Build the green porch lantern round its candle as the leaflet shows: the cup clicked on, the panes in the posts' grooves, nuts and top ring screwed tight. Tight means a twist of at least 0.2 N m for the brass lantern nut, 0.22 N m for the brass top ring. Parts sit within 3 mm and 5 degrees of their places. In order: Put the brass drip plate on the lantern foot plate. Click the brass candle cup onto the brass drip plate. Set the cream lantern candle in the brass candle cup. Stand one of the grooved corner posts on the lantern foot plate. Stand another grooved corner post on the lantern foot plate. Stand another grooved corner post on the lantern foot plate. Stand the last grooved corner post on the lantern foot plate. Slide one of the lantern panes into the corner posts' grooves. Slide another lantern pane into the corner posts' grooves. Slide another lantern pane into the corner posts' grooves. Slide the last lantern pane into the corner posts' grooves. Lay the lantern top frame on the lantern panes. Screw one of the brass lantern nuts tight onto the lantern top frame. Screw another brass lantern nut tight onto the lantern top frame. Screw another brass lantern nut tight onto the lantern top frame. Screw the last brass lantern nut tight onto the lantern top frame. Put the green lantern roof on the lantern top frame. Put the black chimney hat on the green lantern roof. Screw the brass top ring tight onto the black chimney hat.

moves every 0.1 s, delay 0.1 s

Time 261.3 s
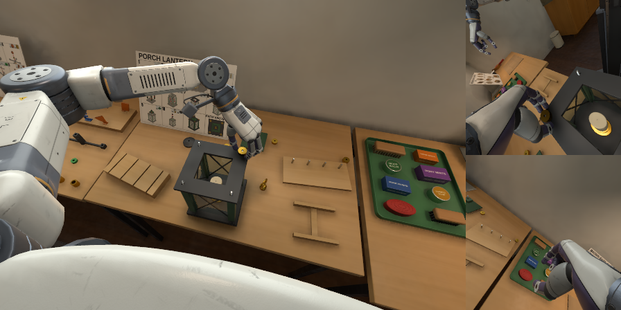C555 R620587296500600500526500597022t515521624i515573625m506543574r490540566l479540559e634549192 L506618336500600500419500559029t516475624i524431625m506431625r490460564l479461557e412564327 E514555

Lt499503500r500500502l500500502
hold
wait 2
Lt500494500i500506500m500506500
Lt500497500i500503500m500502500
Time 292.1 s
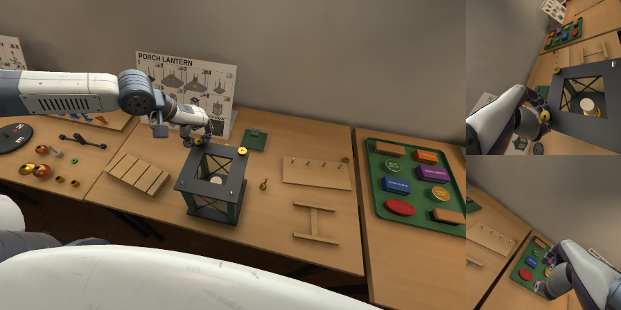C555 R620587296500600500526500597022t515521624i515573625m506543574r490540566l479540559e634549192 L474617344500600500405500468017t515471624i524439625m506439625r490458556l478458551e380546304 E514555

L500502500500540500500m500500499
L500502500500545499500m500500499
L501501500500548499500i500501500m500501500
L501500499500549500500t499498500
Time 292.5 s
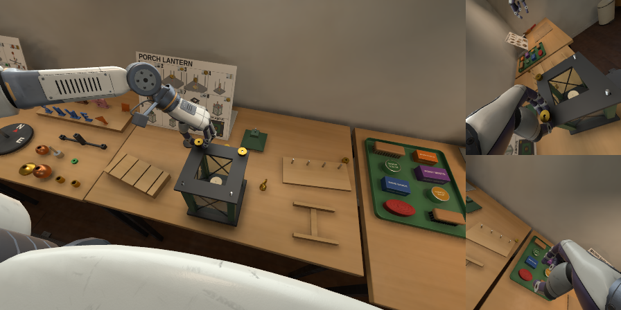C555 R620588296500600500526500597022t515521624i515573625m506543574r490540566l479540559e634549192 L474618344500600500401500516021t516473624i524437626m506437624r490458556l478458551e384551309 E514555

L501500499500550500500t499497500i499503500m501499501r500502510l501503509
L500500500500549500500t500493499i499504499m501500500r500502509l501503508
L500501500500549500500t500491498i499504498m500501499r500500504l501501504e536500525
L500500500500549500500t500495499i500502499m500501499r500500498l500500498
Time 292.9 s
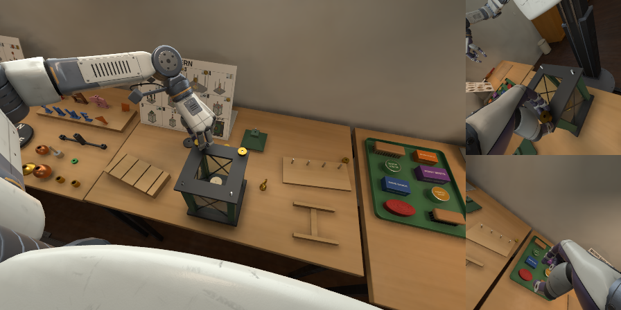C555 R620588296500600500526500597022t515521624i515573625m506543574r490540566l479540559e634549192 L474618343501600500442501581019t516472625i524439626m507437625r490460564l479461558e400555322 E514555

L501500500501549501500t499499500i500500501m499500500r500500498l500499498
L501500500501539501500t499502500i500498501m500498501r500500498l500500498
L501500500501504501500t499504500i500496500m500496500r500500499l500500499e504498502
L500500500501466501500t499506499i500493499m500494500
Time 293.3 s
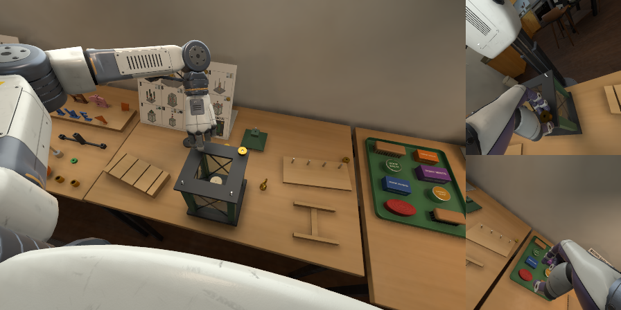C555 R620587296500600500526500597022t515521624i515573625m506543574r490540566l479540559e634548192 L474617343501600499496501600022t516474625i524437626m506436625r490459561l478460555e409554327 E514555

L498500501500446501500i500491499m500495500r500500502l500500502e463498480
L497501501500443500500t499501500i500495500r500501503l501501502
L498500501501442500500t499498500l501501503
L500500501501443500500m500499500r500500502l501500502e458494467
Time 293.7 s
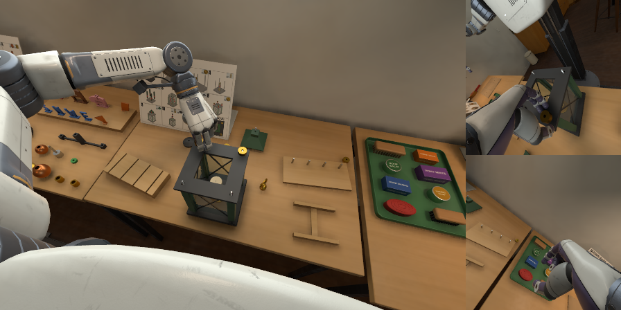C555 R620587296500600500526500597022t515521624i515573625m506543574r490540566l479540559e634549192 L474617343500600500431500573033t515478624i524429626m506431625r490460563l478461557e394554317 E514555

L500499500500444500500r500500502l500500502
L500499500501447499500
L499500500501453499500l500500501
L500499500501458499500r500500501e485491482
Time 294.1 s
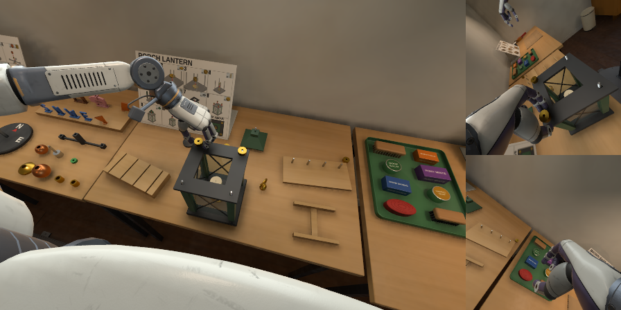C555 R620587296500600500526500597022t515521624i515573625m506543574r490540566l479540559e634549192 L474618344499600499401499513031t515476624i524430626m506430625r490460565l478461559e383552308 E514555

L501499500501462500500
L501499499501464500500
Re501500500 L501500499500465499500e495510494
L501500500500464499500e498520496
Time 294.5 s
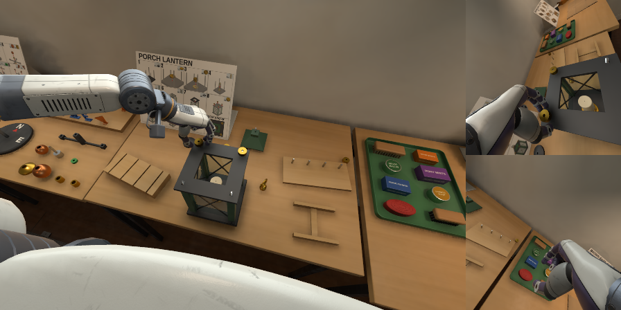C555 R620588296500600500526500597022t515521624i515573625m506543574r490540566l479540559e634549192 L474618343499600500412499452031t515476624i524430626m506430625r490460566l478461559e378551302 E514555

L500501500500460500500e504525503
L500500501501454500500e511525511
L501499501501449500500
L501499501500445500500
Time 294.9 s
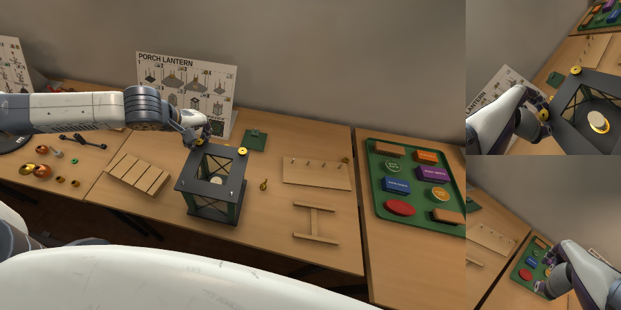C555 R620588296500600500526500597022t515521624i515573625m506543574r490540566l479540559e634549192 L474618343500600500454500411031t515476624i524430626m506430625r490460566l478461559e383561306 E514555

L501500501500442501500t500495500i500506500m500504500
L501500501500443501500e551518538
L501500500500463501500i500506499m500504500
L500500500500506502500t501500500i500502499m501500500
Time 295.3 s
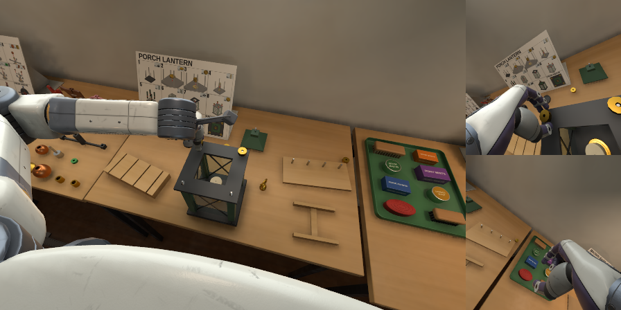C555 R620588296500600500526500597022t515521624i515573625m506543574r490540566l479540559e634549192 L474618344502600500530500405023t515473624i524435626m506434625r490460566l478461559e398567319 E514555

L499501499500541502500t501494499i499504499m500502499r500499499
L497500499500556501500t501488497i499506499m500505498r500500497l501499498
L498499499500556500500t501483495i499508498m499508497r500500497e458480464
L499499500500553499500r500500497l501500497
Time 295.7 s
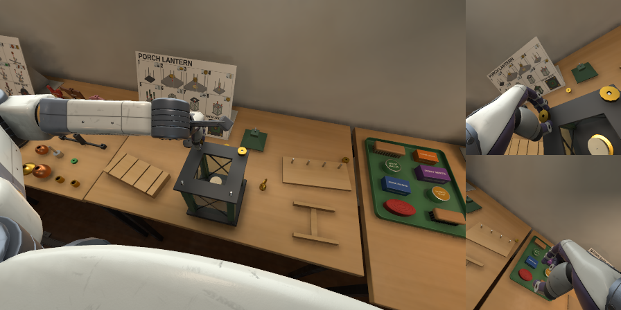C555 R620587296500600500526500597022t515521624i515573625m506543574r490540566l479540559e634549192 L474618343499600500478499402018t517470624i524437625m506436624r490460564l479461558e384562308 E514555

L499500501500550499500t499486496i499509497r500500497l501500498e477480476
L499500501500545499500t499487496m500506498r500500497l500500498
L499499501500542499500t499488497m500505499r500500497l500500498
L499499501500540499500t499489497i498507498r500500497l500500498
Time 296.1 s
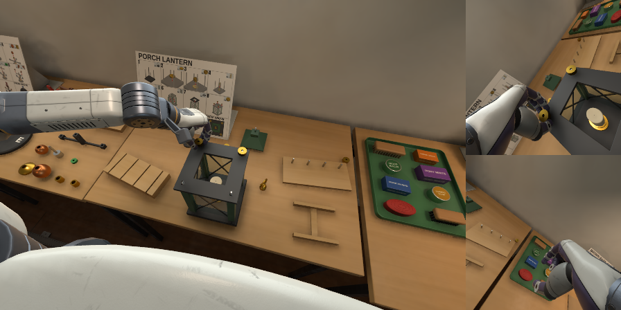C555 R620587296500600500526500597022t515521624i515573625m506543574r490540566l479540559e634549192 L474618343499600500427499432017t517469624i524438625m506436624r490460561l479460556e378556302 E514555

L500500502500539499500l500499498
L500499502500540499500t499491497i499506498m500504498r500499498l500499498
L500499502500542499500t498492498i499505499m500503499r500499498l500499498
L500500502500548499500t498493498l500499498
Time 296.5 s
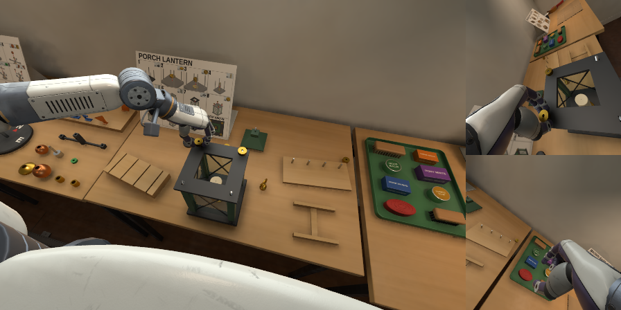C555 R620587296500600500526500597022t515521624i515573625m506543574r490540566l479540559e634549192 L474618343499600500402499482017t517469624i523438625m506436625r490460558l479460553e379556303 E514555

L501500502500554499500r500499499
L501499502499558500500t498493498l500499499
L501499501499558500500t498494498m500502499r500499499
L502500501499558500500r499499499e543503532
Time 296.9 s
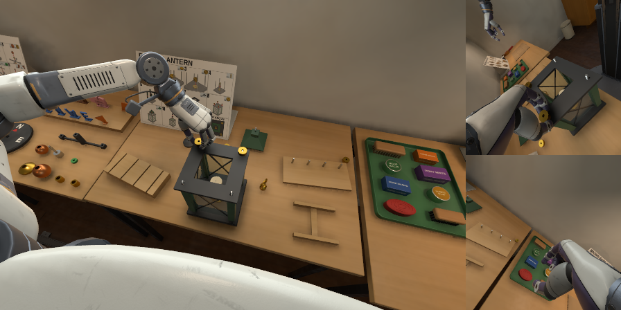C555 R620587296500600500526500597022t515521624i515573625m506543574r490540566l479540559e634549192 L474618343499600500414499552018t516470624i523438625m506436625r490459557l478459551e389559313 E514555

L502499501499558499500t499496499i500503499m500502500r500499500
L502499501500558500500t500499500i500501500m500500501r500500501
L502499500500545500500t500501500i500498500m500498500e533498518
L502499500500504500500t500503500i500496500m500496500r500501500
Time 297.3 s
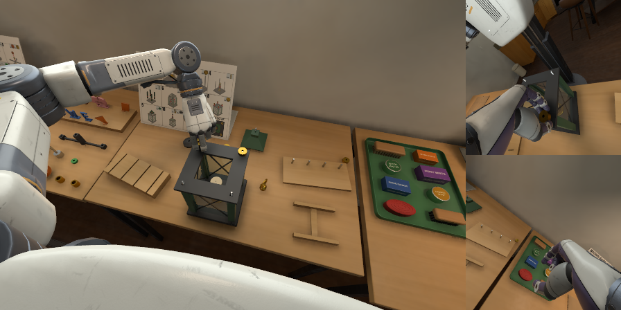C555 R620588296500600500526500597022t515521624i515573625m506543574r490540566l479540559e634549192 L474618343500600500479500598019t516471624i524438625m506436625r490458556l478458551e406561324 E514555

L501499500500466500500t499504500i500495500m500495500
L499500500499447500500m500497500e463499479
L499500500500443499500i500496500r500500501l500501501
L500499500500442499500m500499500r500500504l500500503
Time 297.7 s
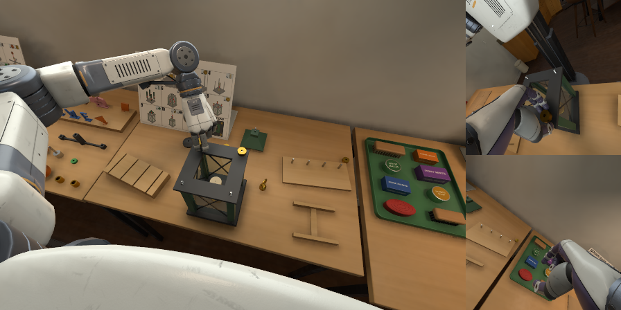C555 R620587296500600500526500597022t515521624i515573625m506543574r490540566l479540559e634549192 L474618343499600500454499589028t516475624i524433625m506431625r490459557l478458551e401561322 E514555

L501499500500443499500t499501500r500501504l500501504e461494468
L501499500500444499500r500501507l501503504
L500499500500447499500l501502505
L500499499500453499500r500500504
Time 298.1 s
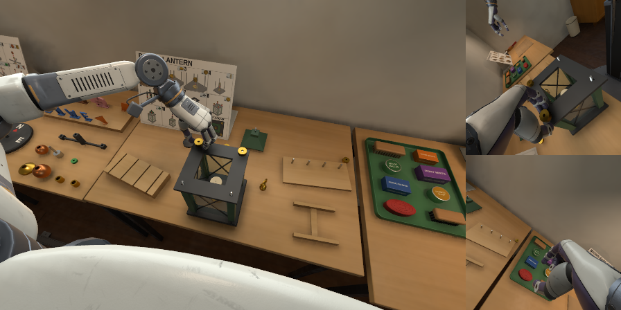C555 R620588296500600500526500597022t515521624i515573625m506543574r490540566l479540559e634549192 L474618344499600500404499527030t515476624i524431625m506431625r490460561l478460555e385559309 E514555

L501499500501457499500
L501499500501465499500r500500501l500500502
L501499500500480499500
L501500500500493500500
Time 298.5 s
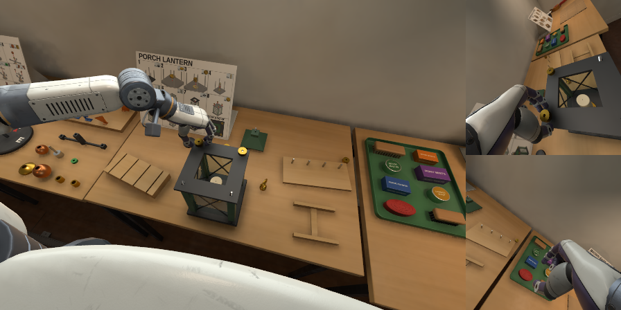C555 R620588296500600500526500597022t515521624i515573625m506543574r490540566l479540559e634549192 L474618344500600500406500467030t515476624i524430625m506431625r490460565l479461559e378557302 E514555

hold
L500500500500500500500
hold
L499500499500489500500
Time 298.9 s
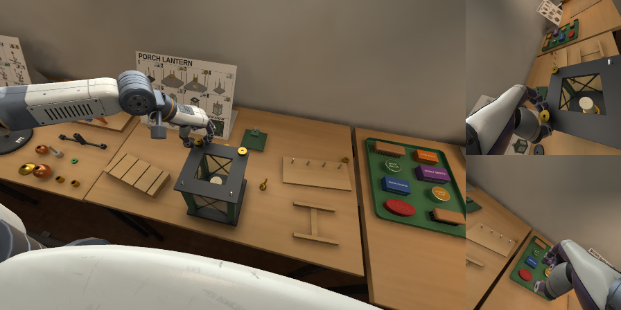C555 R620588296500600500526500597022t515521624i515573625m506543574r490540566l479540559e634549192 L474618343500600500408500461030t515476624i524430625m506431625r490460566l478461560e378557301 E514555

L500501499500474500500e499508497
L500501499500463500500e502516499
L501500500500456500500e509527505
L501499501500450500500
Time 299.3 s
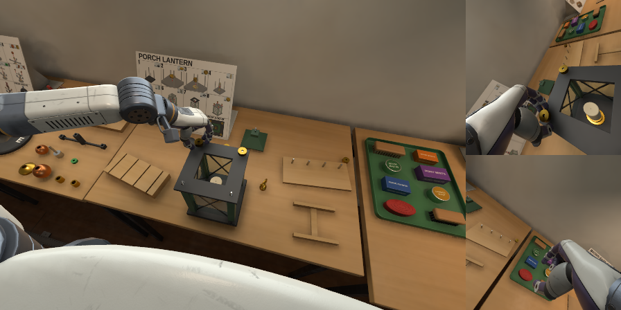C555 R620587296500600500526500597022t515521624i515573625m506543574r490540566l479540559e634549192 L474618343500600499429499429030t515476624i524430625m506431625r490460566l478461560e379563301 E514555

L501500501500446500500
L501499501501443500500t500498500i500502500m501501500
L501500501500442501500t500495500i500505500m501504500e547524537
L500500500500444501500e550519535
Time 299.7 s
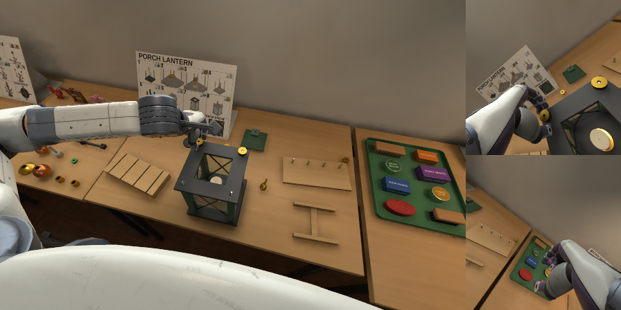C555 R620587296500600500526500597022t515521624i515573625m506543574r490540566l479540559e634549192 L474618343501600500488500401030t515476624i524431625m506431625r490460566l478461560e387570309 E514555

L500500500500475502500t500496500i500504500m500504500e525499520
L500500500500519502500i500501500m499500500
L498500499499547501500t500492498i500504499m499503499r500500499l500500498
L498500498500556500500t501485496i499506498m500506498r500500497l501500497
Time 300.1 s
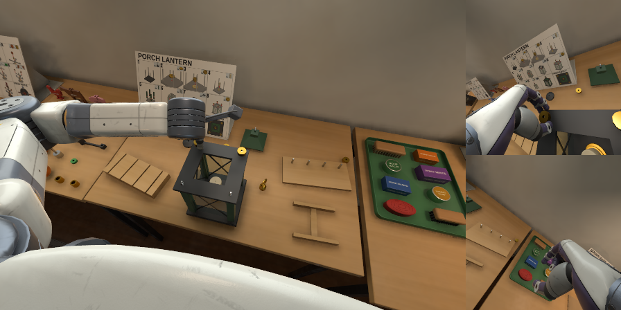C555 R619588296500600500526500597022t515521624i515573625m506543574r490540566l479540559e633549191 L474618344500600500521500402022t515472625i524436625m506435625r490460566l478461560e395572315 E514555

L498500500500556500500t500483495i499507498m500507498
L499500501500553500500i499508498m500507498r500500497l501499497
L499500501500549500500t499487496r500500497
L499500501500545499500i499506498m500506498l500500498
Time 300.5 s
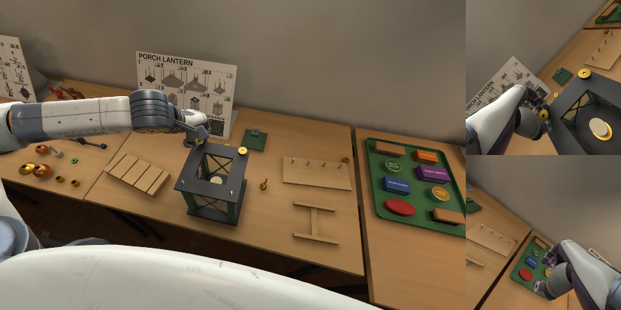C555 R620587296500600500526500597022t515521624i515573625m506543574r490540566l479540559e634549192 L474618343499600499439499420017t517469624i524438625m506436625r491460562l479460556e379563301 E514555

L499500501500543499500t499489497i499505499m500505499r500500497l500500498
L499499502500542498500t499491498i499504499m500504499l500500498
L500499502500541499500t498492498r500499497l500499498
L500500502500541499500t498494498i499503499m500503499l500499498
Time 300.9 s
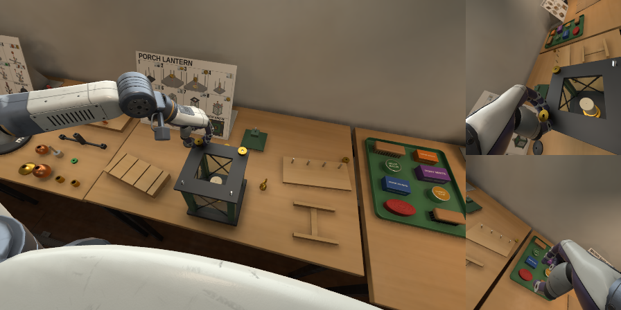C555 R620587296500600500526500597022t515521624i515573625m506543574r490540566l479540559e634549192 L474618343499600500407499462018t517469624i524437625m506436625r491460559l479460554e378561301 E514555

L500500502500546499500t498495498i500502499m500502499e518505520
L500500502499551499500t498496499r499498499l500499499
L501500501499555500500r499499500l500500501
L502500501499557500500t498493498i499504499m500504498r499499500e537506533
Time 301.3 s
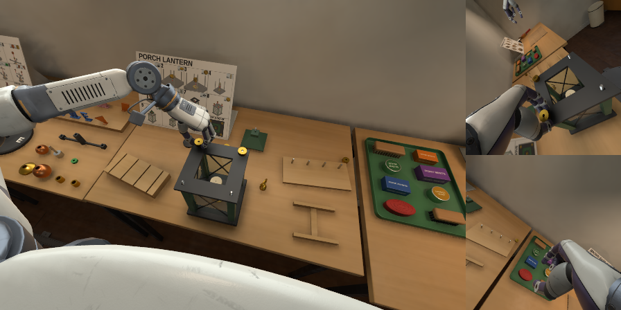C555 R620588296500600500526500597022t515521624i515573625m506543574r490540566l479540559e634549192 L474618343500600500406500534019t517470624i524437625m506435625r490458557l478459552e388565311 E514555

L502499501500558500500t498491497i499505499m500505498l500499500
L502499501499558500500t499491498i499504499m500504499r500499499l500499499e544498532
L502499500499558500500t499496500i500502500m500502500r500500499l500500499
L502499500499557500500t500501500i500499500m500499500r500501500l500501500e540495523
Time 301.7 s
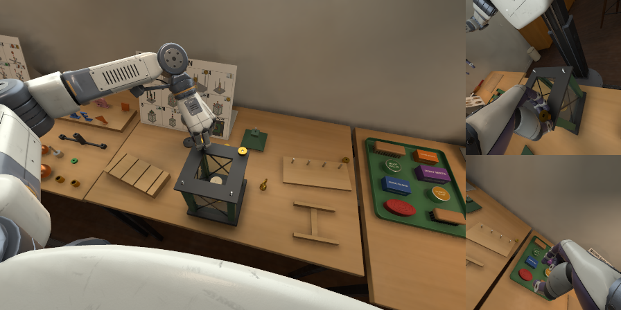C555 R620587296500600500526500597022t515521624i515573625m506543574r490540566l479540559e634549192 L474618343500600501451499587018t517470624i524437625m507436625r490458557l478458552e400565320 E514555

L502499500499525500500t500503500i500497500m500497500r500501501l500501501
L502499500499483500500t500504500i500495500m500495500
L500500499500453500500t499503500
L498500499500445500500t499503500m500498500e459499475
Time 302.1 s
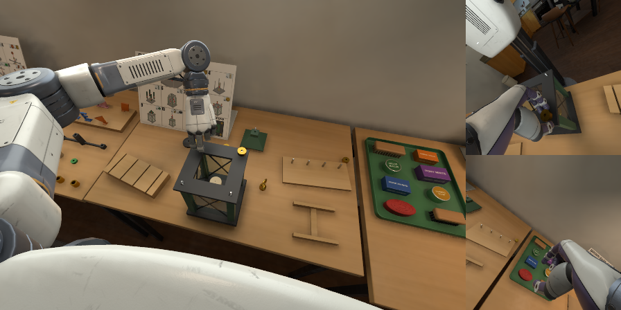C555 R619588296500600500526500597022t515521624i515573625m506543574r490540566l479540559e633549192 L474618343500600500472500596026t517473625i524433625m507432625r490459558l478459553e403565322 E514555

L499500499500443499500i500498500m500499500r500500503l501500502
L501499500500442499500t499501500r500500504l500500503
L501499500500444499500t499501500r500501503l501501505e462491468
L501499499500444499500i500499500r500500502
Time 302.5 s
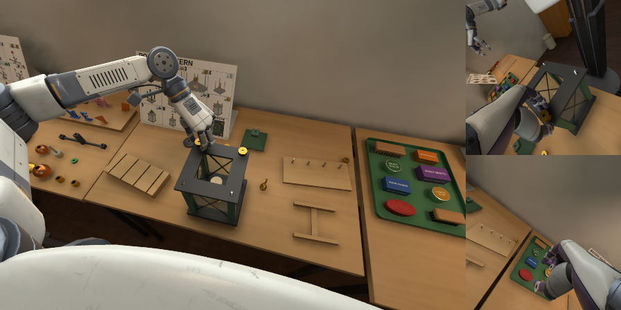C555 R620587296500600500526500597022t515521624i515573625m506543574r490540566l479540559e634549192 L474618344499600500411499546030t516476624i524431625m507431625r490459561l478459555e387563310 E514555

L500499499500449499500r500500502l501501503
L500499499500455499500t499500500r500500502l501501502
L501500500501458499500r500500502l500500501
L501500499501460500500r500500502l500500501
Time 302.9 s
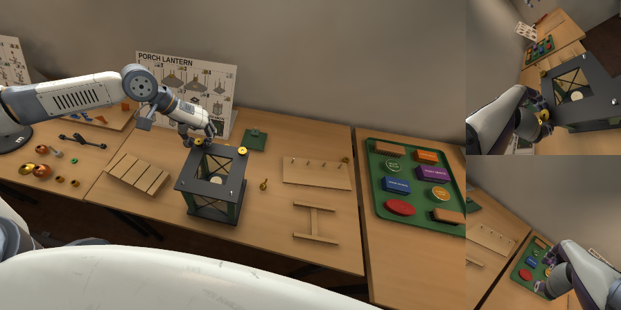C555 R620587296500600500526500597022t515521624i515573625m506543574r490540566l479540559e634549192 L474618344499600499402499478031t515476624i524430625m507431625r490459563l479461559e379560301 E514555

L501500499500459500500r500500502e497509494
L501500500500458500500e502518499
L501500501500455500500
L500499501501452500500
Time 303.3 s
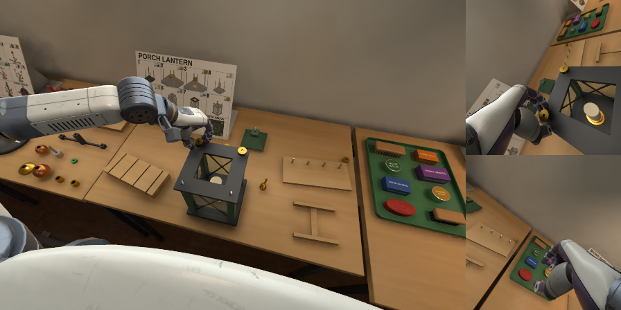C555 R620587296500600500526500597022t515521624i515573625m506543574r490540566l479540559e634549192 L474618343499600499425499433031t515476624i524430625m507431625r490459565l478461560e378563300 E514555

L501499501501449500500
L501500501501446500500
L501500501500459501500
L500500500500480501500
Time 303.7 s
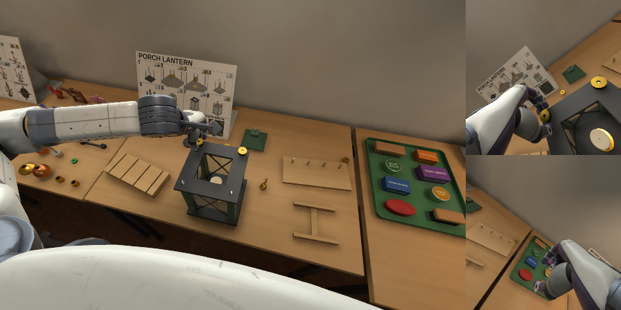C555 R620587296500600500526500597022t515521624i515573625m506543574r490540566l479540559e634549192 L474618343501600500495500400031t515476624i524430625m507431625r490459566l478461560e390573310 E514555

hold
L499500499
hold
L500500500500493501500t500495500i500504500m500504500
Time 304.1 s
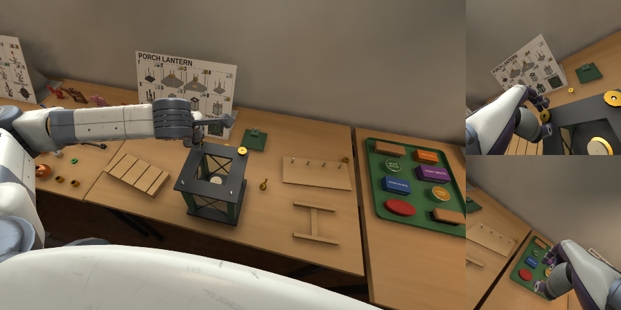C555 R620587296500600500526500597022t515521624i515573625m506543574r490540566l479540559e634549192 L474617343501600500505500400031t515476624i524430625m507431625r490459566l478461560e392574311 E514555

L501501501499473500500
L501500500500467500500t500495500i500504500m500504500e530508520
L501500500500498501500t500499499i499500500m499500500e502489506
L500500500500535501500t500493498i499503499m500503499r500500499l500500499e467481482
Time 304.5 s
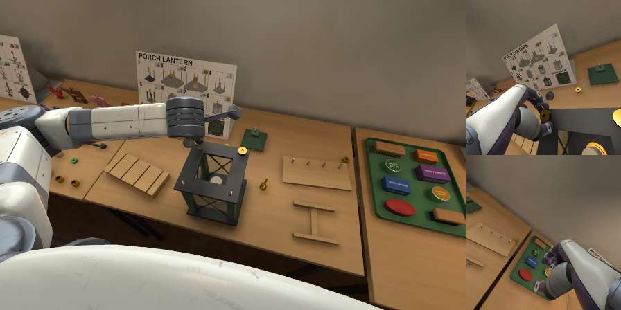C555 R620587296500600500526500597022t515521624i515573625m506543574r490540566l479540559e634549192 L474618343501600500532500405023t515472625i524434625m507434625r490459566l478461560e399577316 E514555

L498500499500554500500t501487496i499505498m500506498r500500497l501500497
L497500499500557499500t501483495i499508498m500507497
L498499501500554499500m499507498r500500497
L499500501500551500500t498487496m499508497r500500497l501500498
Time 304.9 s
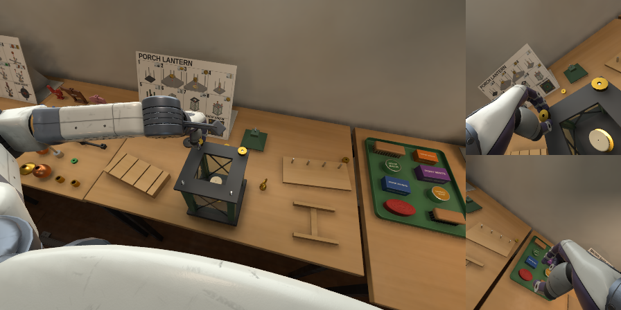C555 R620587296500600500526500597022t515521624i515573625m506543574r490540566l479540559e634549192 L475618343500600499472499404018t518468623i523436624m507435625r490459563l479461557e385569307 E514555

L499500502501547499500l500500498
L498499502500545499500r500500497l500500498
L498499502500543498500t498486496m500506498l500500498
L499499502500542498500r500499497l500499498
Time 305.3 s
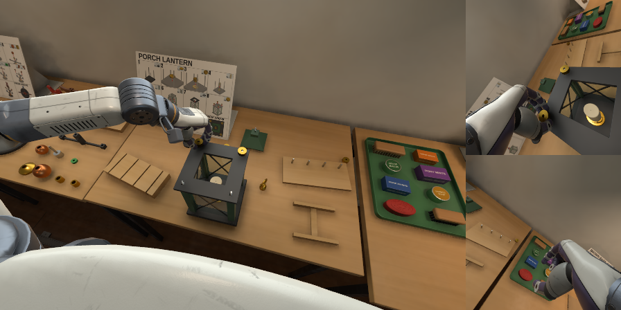C555 R620587296500600500526500597022t515521624i515573625m506543574r490540566l479540559e634549192 L474618343499600499417498444017t517468624i523437625m506436624r490460560l479460555e378563300 E514555

L500499502501542499500
L500500503501546499500t497488496i500505499r500499498l500499498e517505519
L501500503500552499500
L501500502500556499500t497489497i500504499m500506498r500499499l500499498
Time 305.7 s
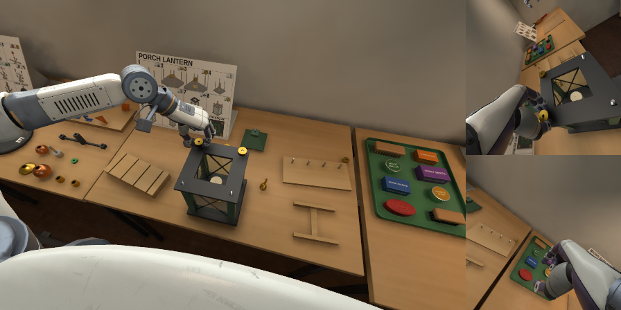C555 R620587296500600500526500597022t515521624i515573625m506543574r490540566l479540559e634549192 L474618343499600500401499510017t517468624i523437625m506436625r490459557l478459552e384565307 E514555

L502500502500558499500e536506533
L502499502500558500500t497490497i499503499m500505498r499499499
L502499501500558500500r499499499e544499533
L502500501499558500500t498495498i500501499m500502499
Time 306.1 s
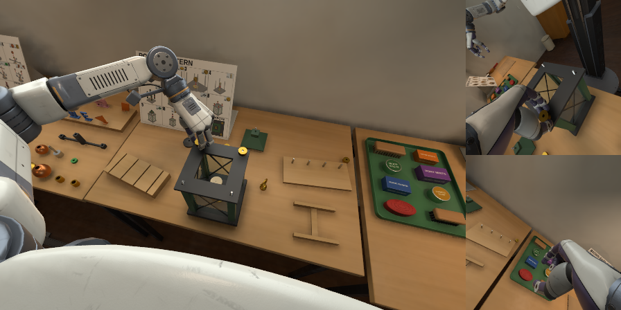C555 R620587296500600500526500597022t515521624i515573625m506543574r490540566l479540559e634549192 L474618343500600501439499579017t517469624i523437625m506436625r490458556l478458551e399566319 E514555

L503500501499558500500t500499500i501500500m500501500r501500500e544495526
L503499500500533500500t500502500i500498500m500498500e524487515
L502499499500490500500t500504500i500496500m500496500
L500500499500457500500i500496500m500495500
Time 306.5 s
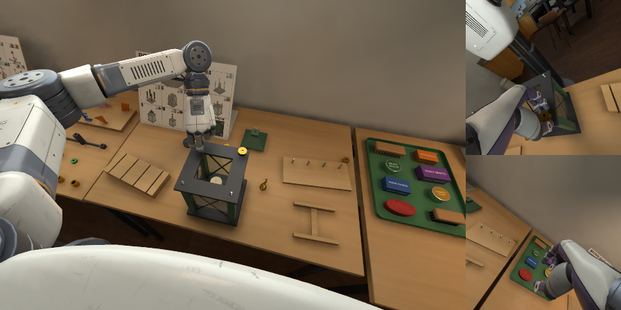C555 R620588296500600500526500597022t515521624i515573625m506543574r490540566l479540559e634549192 L474618343500600500494500600020t518471624i524436625m506436625r490458556l478458551e409564325 E514555

L499500499500445500500t499502500i500498500m500497500
L499500500500443499500t499501500r500501501l500500501
L500500500500443499500t499502500i500499500r499501502l500501503e457495468
L500500500500444499500t498502500i500498500r499502506l501503504
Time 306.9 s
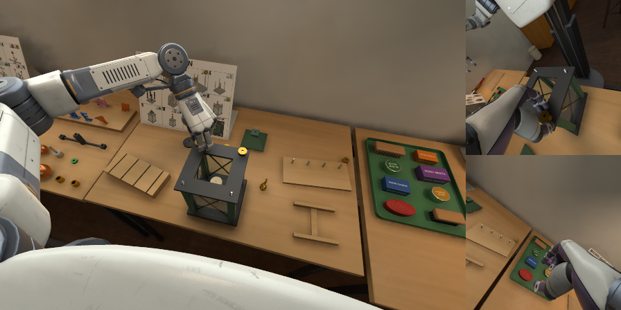C555 R620588296500600500526500597022t515521624i515573625m506543574r490540566l479540559e634549192 L474618343499600500432499573027t517474624i524433625m506431625r491458556l478458551e396565317 E514555

L500499500500444499500i500498501m500499501l500501504
L500499500501447499500l500501502
L500499500501453499500r500500502l500500502
L501500500501457499500r500500502
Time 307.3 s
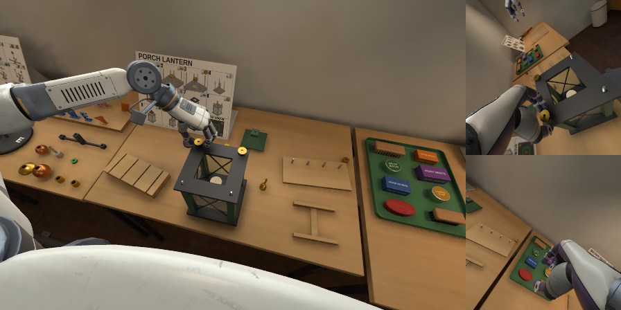C555 R620587296500600500526500597022t515521624i515573625m506543574r490540566l479540559e634549192 L474618344499600500400499504030t515476624i524430625m506430625r490460562l478460555e382561305 E514555

L501500500500459500500r500500502l501500502
L501500499500460500500r500500502e497506494
L500500499500459500500r500500502l501500502e500514497
L500500500501456500500r500500502l500500502
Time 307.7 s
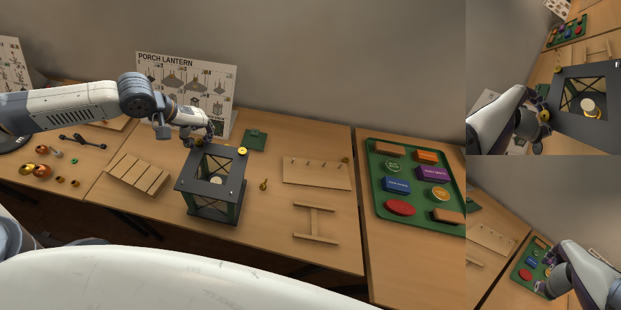C555 R620587296500600500526500597022t515521624i515573625m506543574r490540566l479540559e634549192 L474618343499600499419499441031t515476624i524431626m506430626r490460564l479461557e378563300 E514555

L500500501501453500500
L501499502501449500500l500500501
L501500501500445500500
L501500501500444500500t500496501i500506500m500506500
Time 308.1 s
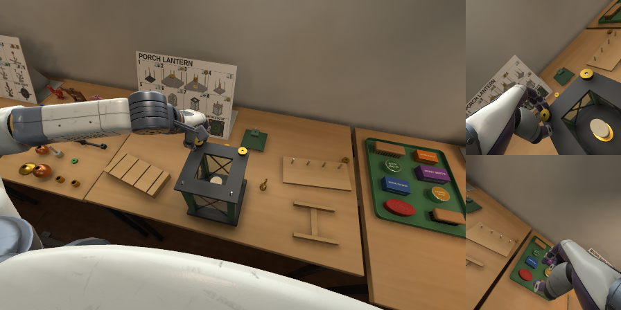C555 R620588296500600500526500597022t515521624i515573625m506543574r490540566l479540559e634549192 L474618344500600500475500403031t515476624i524431626m506430626r490460566l478461559e387571308 E514555

L501500500500443501500e551522536
L500500500500467502500t500495500e532502525
L500500500500510502500t500496499i500502499m500502499
L499501499499543501500t500492498i500504499m500504498r500500498l500500499
